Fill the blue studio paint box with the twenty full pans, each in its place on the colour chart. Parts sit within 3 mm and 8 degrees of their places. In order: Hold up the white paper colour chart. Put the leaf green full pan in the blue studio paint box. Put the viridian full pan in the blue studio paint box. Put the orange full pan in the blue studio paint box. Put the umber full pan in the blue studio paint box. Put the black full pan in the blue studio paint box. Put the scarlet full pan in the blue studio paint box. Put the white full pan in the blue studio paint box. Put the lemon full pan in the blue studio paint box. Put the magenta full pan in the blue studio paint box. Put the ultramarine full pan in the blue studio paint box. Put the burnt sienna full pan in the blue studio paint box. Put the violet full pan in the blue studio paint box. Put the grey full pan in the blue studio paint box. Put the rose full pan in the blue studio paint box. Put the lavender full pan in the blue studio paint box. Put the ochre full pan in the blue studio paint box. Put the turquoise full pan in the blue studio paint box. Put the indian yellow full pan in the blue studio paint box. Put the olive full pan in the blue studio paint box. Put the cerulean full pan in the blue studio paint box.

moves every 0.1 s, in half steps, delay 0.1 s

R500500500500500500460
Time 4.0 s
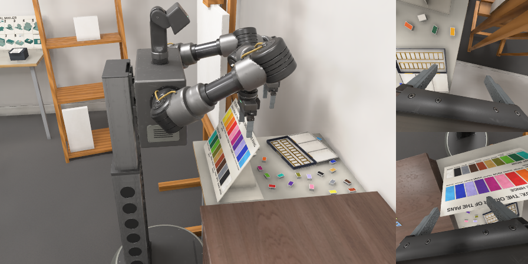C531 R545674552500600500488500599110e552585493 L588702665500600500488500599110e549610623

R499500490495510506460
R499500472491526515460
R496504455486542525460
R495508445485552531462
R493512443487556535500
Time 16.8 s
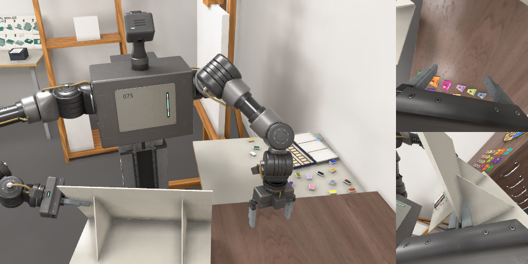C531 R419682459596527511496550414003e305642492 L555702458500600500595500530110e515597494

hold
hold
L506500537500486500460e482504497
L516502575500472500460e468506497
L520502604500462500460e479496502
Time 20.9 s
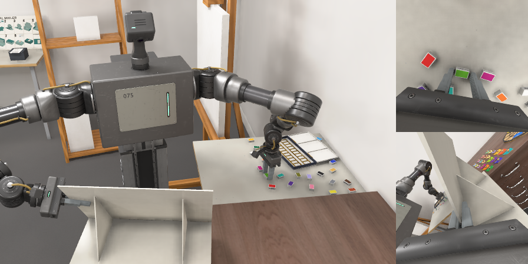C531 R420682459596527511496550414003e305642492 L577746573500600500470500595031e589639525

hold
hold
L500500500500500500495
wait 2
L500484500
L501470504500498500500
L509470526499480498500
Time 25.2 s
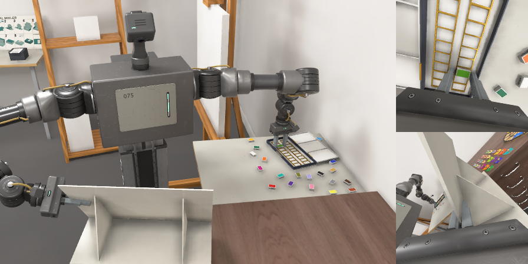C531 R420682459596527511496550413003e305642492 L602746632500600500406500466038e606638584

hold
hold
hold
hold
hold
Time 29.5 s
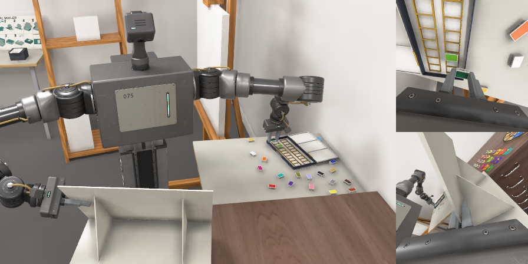C531 R420683458596527511496550414003e305642492 L595738635499597524403505475029e605639566

L513514506
L501510502
L500504500
hold
hold
L501516504498500499500
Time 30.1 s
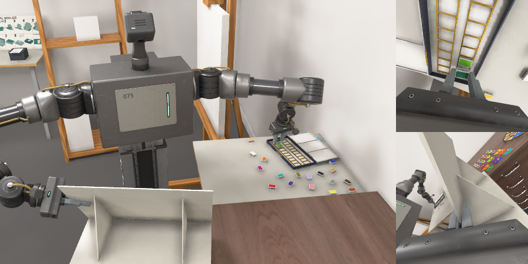C531 R420683459596527511496550414003e305642492 L600741636499596527406508466029e605640565

L501530504
L499524498
L495510490498500501500
L496508491487500502500
L499508498477500506515
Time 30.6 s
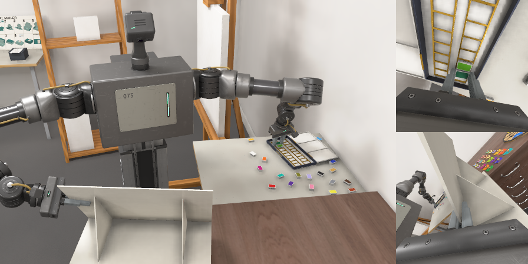C531 R420683459596527511496550414003e305642492 L600745636498597526406507466029e605641569

L500508500478500504509
L499506502487502502500
R500498500 L500502500493502502500
L500500500498500501500
hold
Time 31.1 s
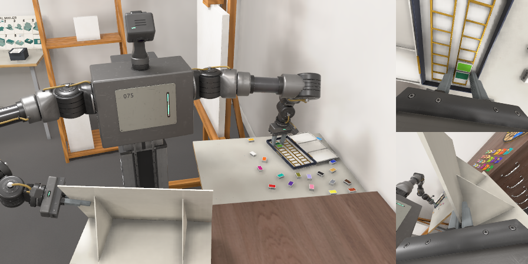C531 R420683459596527511496550413003e305642492 L600746636495599513406500467038e606641577

hold
hold
hold
hold
L501480498
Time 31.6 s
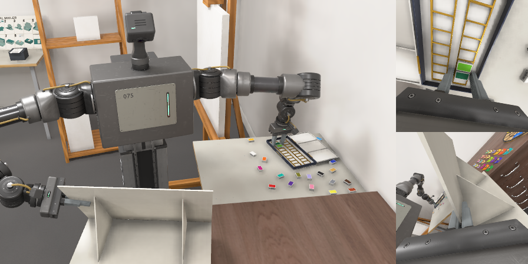C531 R420683459596527511496550414003e305642492 L600746636495599513406500466038e606641578

L499464496500496500500
L488468478496482499500
L470478458495466496500
L460484445495452496500
L456488437493444496500
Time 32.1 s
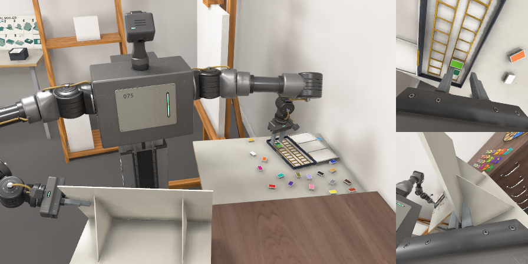C531 R420683459596527511496550413003e305642492 L596739630495599510413501450038e606638573

L455490433493442496500
L454494430493440494500
L452500430493440494500
L451506434495442494500
L459508447497452495500
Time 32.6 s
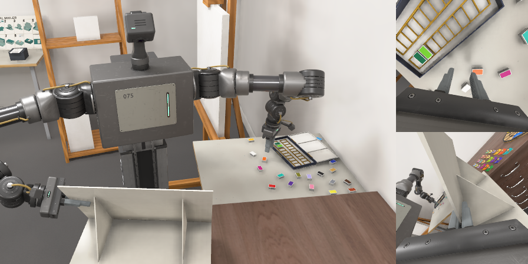C531 R420683459596527511496550414003e305642492 L582738610498600501457500410038e605633564

L470508460497464495500
L485512479499480498500
L496516493
hold
hold
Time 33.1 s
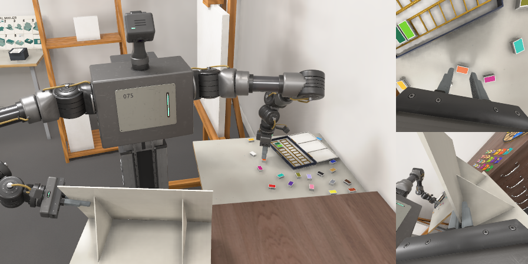C531 R420683459596527511496550414003e305642492 L578741604500600500473500404038e605634563

L499500502
hold
L500502500
L502518501
L504532501500502500500
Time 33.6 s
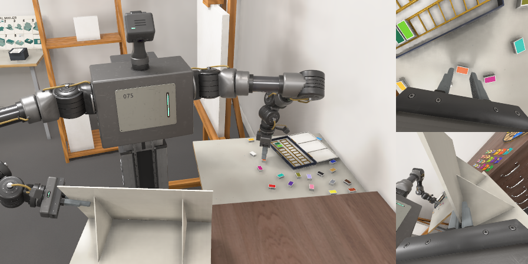C531 R419683459596527511496550414003e305642492 L578742604500600500473500404038e605634564

L502528501
L500516500
L500508500
hold
hold
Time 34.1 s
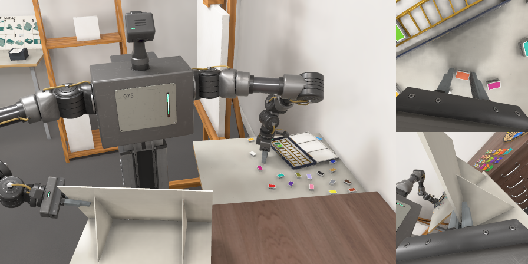C531 R419683458596527511496550414003e305642492 L578747604500600500472500404038e605637566

L500500500500500500487
hold
hold
hold
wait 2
L500500500500500500495
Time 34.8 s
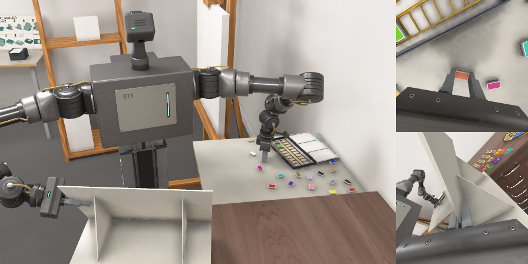C531 R420683459596527511496550414003e305642492 L578747604500600500472500404029e605637565

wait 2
L500482500
L503466503500502500500
L522466517501518502500
L546476536503534503500
L566482552505548504500
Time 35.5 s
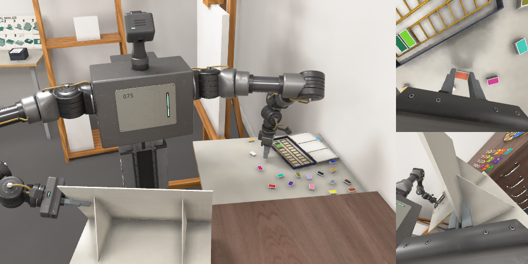C531 R419683458596526511496550414003e305642492 L583741608499600502460501409029e604634563

L574486561507554504500
L576488568510558503500
L574492567508558500500
L574498569508558500500
L574504569509556498500
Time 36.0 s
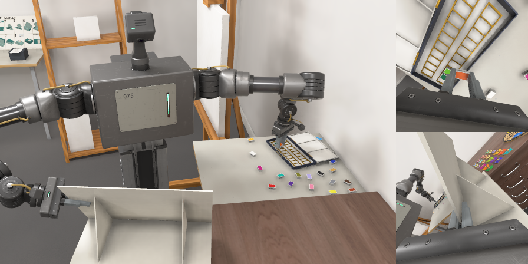C531 R419683458596527511496550414003e305642492 L603738625499600510419505442029e605636567

L565510556509546498500
L550512542507536498500
L528512525504520499500
L508514507501508498500
hold
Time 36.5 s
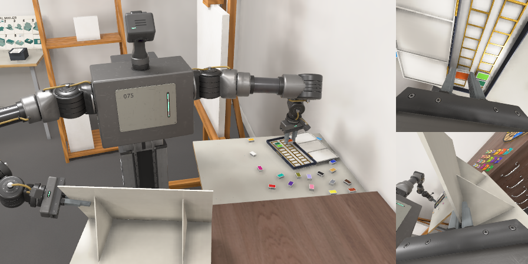C531 R420683459596527511496550414003e305642492 L614741635503599514406508467029e606640573

hold
hold
L499518504
L496530505
L496522501
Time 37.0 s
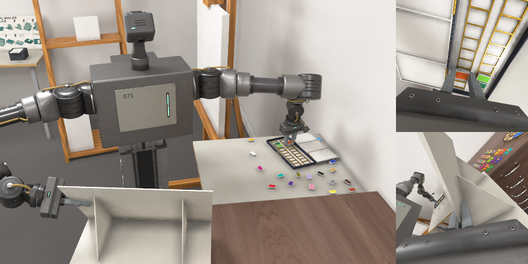C531 R420683458596527511496550414003e305642492 L614745635503599514406508467029e606641575

L495508494498500499500
L495510494487500502500
L497512497477500506515
L498510499479500507509
L497508503486500504500
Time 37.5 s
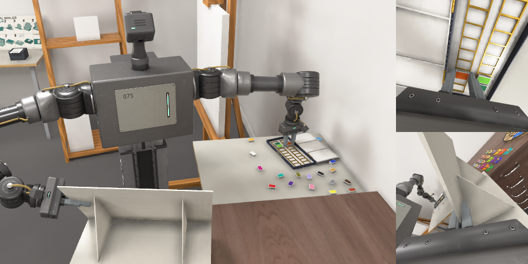C531 R420683458596527511496550414003e305642492 L614746635501600504406503466029e606640581

L498508501
hold
L500502500500500500500
hold
hold
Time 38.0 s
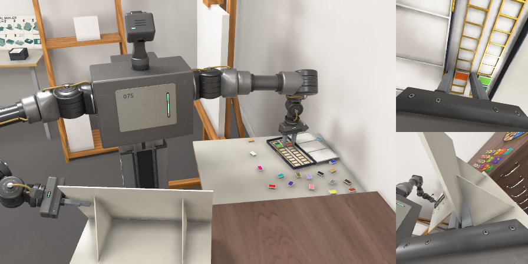C531 R420683458596527511496550414003e305642492 L613747635500600500406500466038e606641586

hold
L500482500
L504466495500496500500
L517466470496480499500
L533474443494462498500
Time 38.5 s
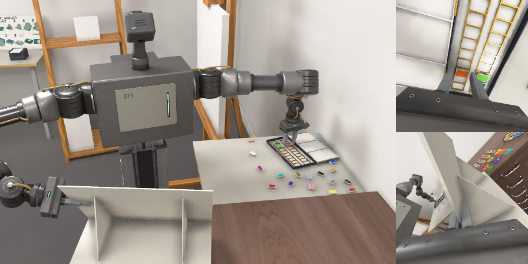C531 R420683459596527511496550413003e305642492 L615741633501600499408500460038e606639583

L551482423493448496500
L564486416493438494500
L568488409492434491500
L567490405492434491500
L567490407494434492500
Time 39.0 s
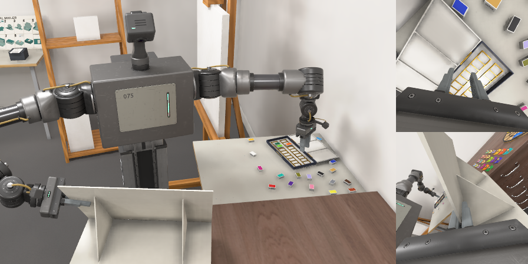C531 R420683459596527511496550414003e305642492 L631738610508600494443500418038e605631569

L566492409496434491500
L564496410497434489500
L560500407497434489500
L556500406499434489500
L556502408501434490500
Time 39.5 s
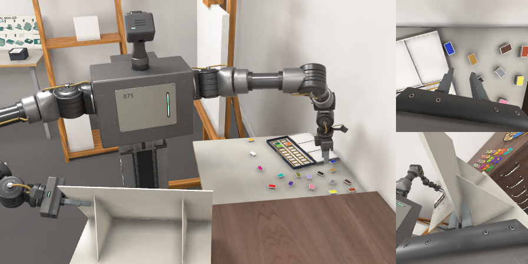C531 R420683459596527511496550414003e305642492 L648737585519598500501500400038e602625554

L557504410503434490500e484494454
L556504414503436490500e487508459
L550504427503444490500e488524457
L539508445502458492500e489538459
L522512467501478496500e492538471
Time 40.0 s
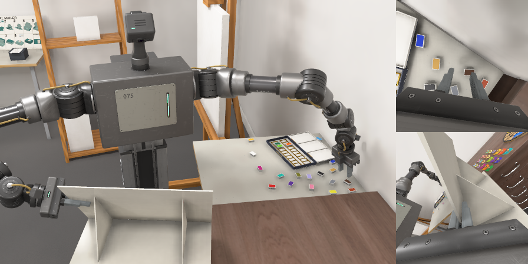C531 R420683458596527511496550413003e305642492 L661738564523596514551500414038e598629543

L506516487
L501512498
L500504500500500500500
hold
hold
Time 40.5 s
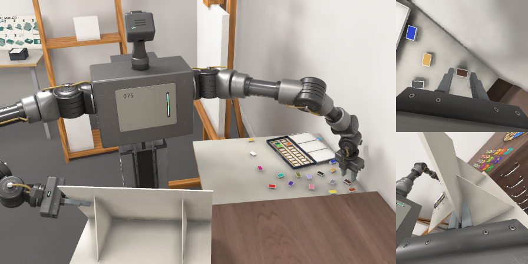C531 R420683459596527511496550413003e305642492 L662741562523596515554500416038e598633541

hold
hold
L499518502e499522496
L499534502e500542492
L500532500500498500500e500538494
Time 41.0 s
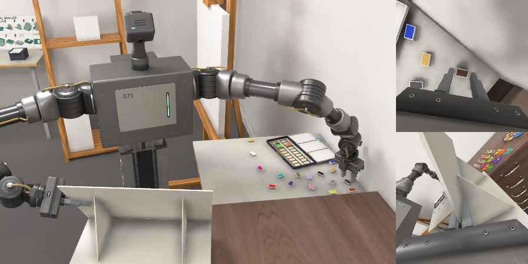C531 R419683459596527511496550414003e305642492 L662743562523596515554500416038e598634541

L501518498e495524494
hold
L498500499
L500500500
L500500500500500500487
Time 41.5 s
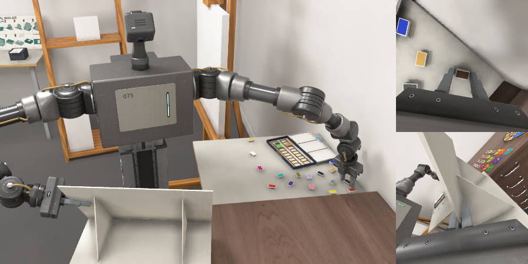C531 R419683459596527511496550414003e305642492 L662746562523596515554500416038e597640539

hold
hold
hold
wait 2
L502500501500500500495
hold
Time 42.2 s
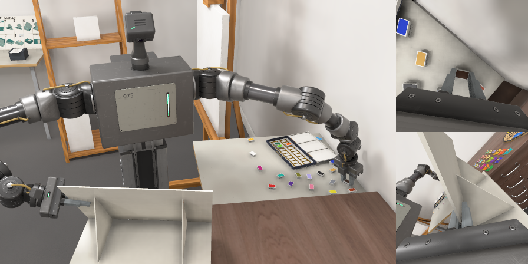C531 R420683459596527511496550414003e305642492 L662747562523596515555500416029e597640539

L499500502
hold
hold
L500482500
L495466503498498499500e494480484
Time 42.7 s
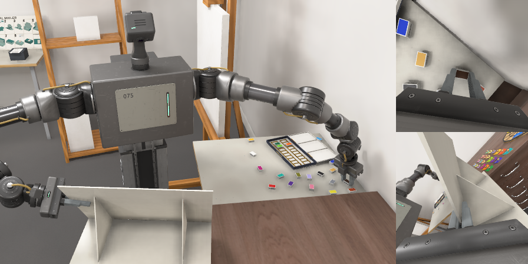C531 R420683459596527511496550414003e305642492 L662746562523596515555500416029e597639539

L472468525498480501500
L444482550496460501500
L426486570494446500500
L416484582493438502500
L410484588493432502500
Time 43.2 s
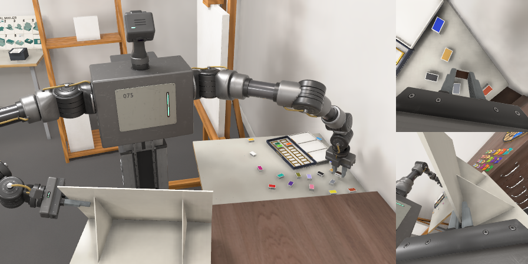C531 R420683458596527511496550414003e305642492 L650740573518597518578497437029e596629539

L405488589493430502500
L403492589494432500500
L402498588494432498500
L405504585494432498500
L409506584494434498500
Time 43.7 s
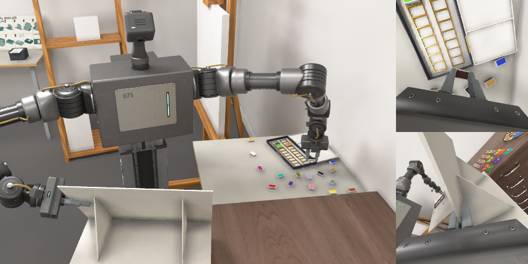C531 R420683458596527511496550414003e305642492 L624738597507598519600494496029e600621551

L423508571495444496500
L441510552497458497500
L467514526498476499500
L490514507
L500510500
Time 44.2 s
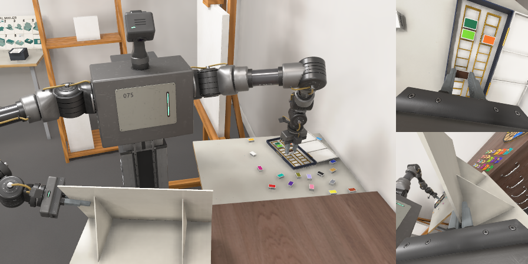C531 R419682459596527511496550413003e305642492 L609740610502599517594492534029e603622561

L500504500
hold
hold
L501514498
L502526494
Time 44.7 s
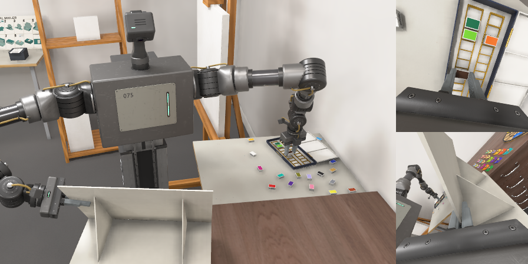C531 R419683459596527511496550413003e305642492 L609742610502599517594492534029e603623562

L496520499
L491508504502500501500
L493504504508500509500
L497506503513498518514
L499506502513498518509
